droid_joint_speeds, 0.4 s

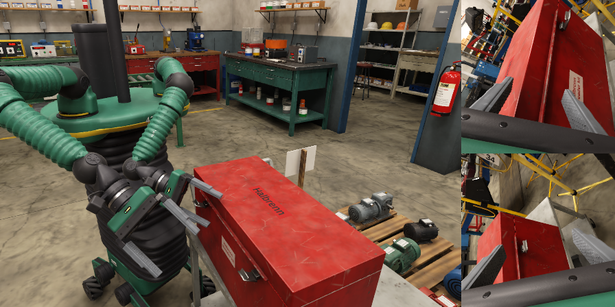R joints 60 77 57 94 25 -10 -42, 701 -308 947, 80 21 -57, -30 -68 -67, 110. L joints -26 87 42 71 -132 88 64, 613 -108 909, 89 33 -32, -18 -40 -90, 82. Torso joints 710. Base. Camera 1118 -605 1395, -60 69 -41, 75 66 0

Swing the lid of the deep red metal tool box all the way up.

[0.03, -0.02, 0.00, 0.03, 0.00, 0.02, 0.00, 0.00, -0.01, 0.02, -0.04, -0.05, -0.03, -0.01, -0.03, 0.25, 0.000, 0.000, 0.000, 0.000]
